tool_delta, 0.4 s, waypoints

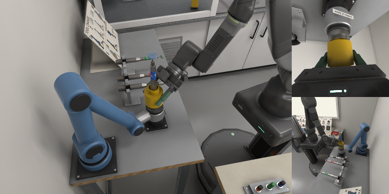R -8 578 516, -67 56 -49, 59 0 -81, 73. Camera 758, -4 75 67, 100 6 0

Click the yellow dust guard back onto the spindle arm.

R526500518500500500490
